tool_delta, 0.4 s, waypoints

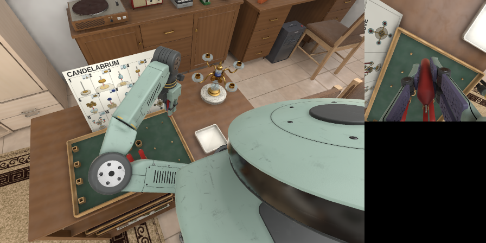R -44 607 467, -1 100 -1, 78 1 -62, 17. Base. Camera 763, 1 83 55, 100 -2 0

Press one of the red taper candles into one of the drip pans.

R637543452500500500495 B500500500
